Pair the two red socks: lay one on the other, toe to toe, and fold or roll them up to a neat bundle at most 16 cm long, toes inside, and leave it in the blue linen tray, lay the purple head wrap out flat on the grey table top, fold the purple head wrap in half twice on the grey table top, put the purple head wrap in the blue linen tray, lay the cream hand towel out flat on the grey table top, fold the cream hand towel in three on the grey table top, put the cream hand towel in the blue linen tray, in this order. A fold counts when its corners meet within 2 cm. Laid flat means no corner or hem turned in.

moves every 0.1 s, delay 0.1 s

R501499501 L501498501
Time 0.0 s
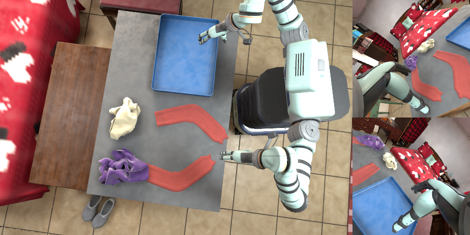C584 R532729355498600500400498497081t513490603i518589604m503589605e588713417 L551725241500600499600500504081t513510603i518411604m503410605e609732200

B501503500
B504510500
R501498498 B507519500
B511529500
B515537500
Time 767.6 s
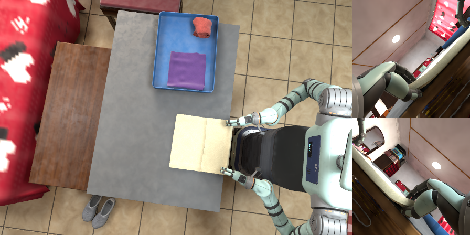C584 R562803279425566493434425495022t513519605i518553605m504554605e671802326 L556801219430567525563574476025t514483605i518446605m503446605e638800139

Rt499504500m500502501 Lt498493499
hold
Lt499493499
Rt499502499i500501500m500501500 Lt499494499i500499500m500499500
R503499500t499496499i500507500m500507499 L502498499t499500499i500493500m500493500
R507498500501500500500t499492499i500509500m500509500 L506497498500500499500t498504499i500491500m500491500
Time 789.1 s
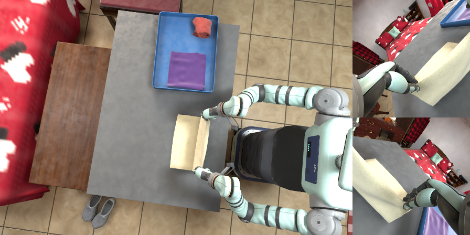C584 R531774283498600492400498505000t512532606i522542605m502543607e597782314 L522771223502600507597500477000t513468606i518455606m504457607e577781175

R504494499500500503500 L503494499501501502500
R506492499501500504500 L504492499501500503500
R507490499501500504500 L506490499500500504500
R507490499501500505500 L508490499500500505500
R507491499500500505500 L508491499501500504500
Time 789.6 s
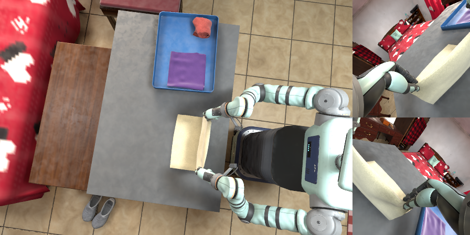C584 R533771283492599493400492505000t512532606i522542605m502543607e598782314 L524768223496600508597506477000t513468606i518455606m504457607e578782175

R506493499500500503500 L506493499501500503500
R504495499 L504495499500500502500
R503497500500500501500
R502498500
hold
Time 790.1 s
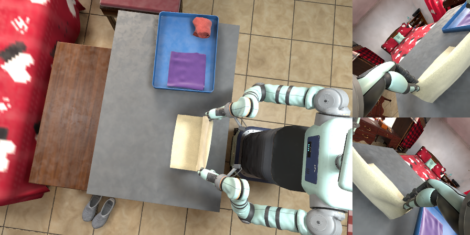C584 R534768283487599493401487505000t512532606i522542605m502543607e598783315 L526766223492599509597510477000t513468606i518455606m504457607e578782174

hold
hold
hold
hold
hold
hold
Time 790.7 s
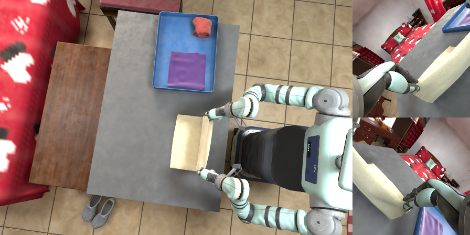C584 R534769283487599493401487505000t512532606i522542605m502543607e598783315 L526766223492599509597510477000t513468606i518455606m504457607e578782174

hold
R498498500500500498500 L499498500500500499500
R495499501500500496500 L495499500500500498500
R491500501500500495500 L491500501499500496500
R489500501499500494500 L489501502499500494500
R488502502499500493500e491492494 L488503502499500493500
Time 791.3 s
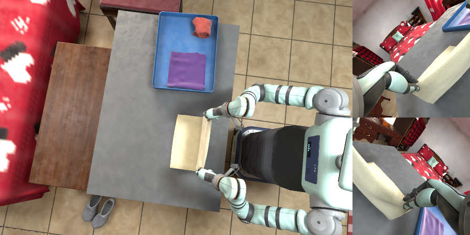C584 R532769283492599493400493505000t512532606i522542605m502543607e596781314 L523766223496600508597506477000t513468606i518455606m504457607e577780175

R488505502499500493500 L488505501499500493500
R488508501499500493500 L488507501499500493500
R488510501499500494500 L489509502499500494500
R490511501499500495500 L489510502500500495500
R491510501500500496500 L490510501500500496500
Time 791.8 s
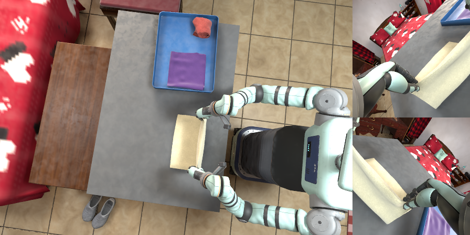C584 R525774284507599491400507505000t512532606i522542605m502543607e592777312 L516771224510599506597492477000t513468606i518455606m504457607e573776177

R494507501500500497500 L494508501500500497500
R497504501 L497504500
L499501500500500500500
R501499500500500500500
hold
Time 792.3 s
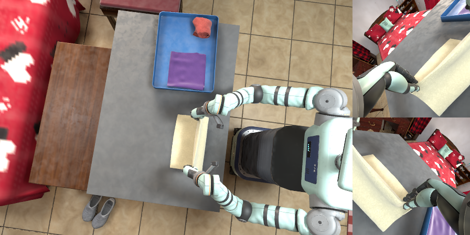C584 R521778284512599490401512505000t512532606i522542605m502543607e591776312 L512775225515599506596487476000t513468606i518455606m504457607e573775178

hold
hold
hold
R498497501500500499500 L498497500499500498500
R494495501499500497500 L494496501499500496500
R490495501499500495500 L490496501499499495500
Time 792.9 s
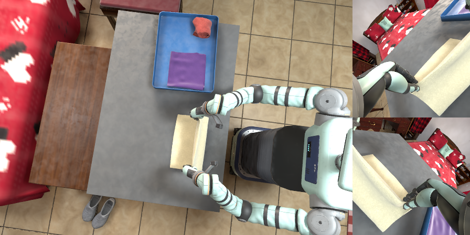C584 R520778285513599490401514505000t512532606i522542605m502543607e591775311 L511775225517598505596484476000t513468606i518455606m504457607e572774178

R488496502499500494500 L488496501499499494500
R487497502499500494500 L487498502499500493500
R487498502499500494500 L487499502499500493500
R488499502499500494500 L488499502499500494500
R490500502499500494500 L489500502499500495500
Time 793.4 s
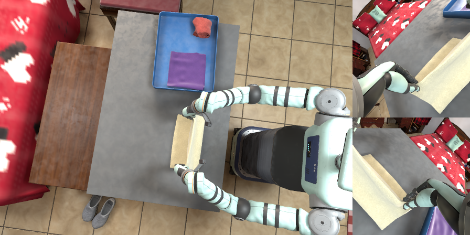C584 R513778286526596488404527504000t512532606i522542605m502543607e585766309 L504775226530595504593471477000t513468606i518455606m504457607e567765183

R493500501500500496500 L493500501499500496500
R496499501500500498500 L497500500500499498500
L499499499
L501498499500500500500
hold
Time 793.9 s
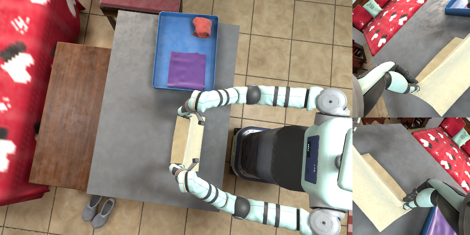C584 R510778286532594487405532504000t512531606i522542605m502543607e582761307 L500776226536593503591466478000t513468606i518455606m504458607e564759185

hold
hold
L502498500
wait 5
R506497499500500502500 L508497498500500502500
R512496498501500505500 L515496497501500505500
R518496497502500508500 L520494497501500508500
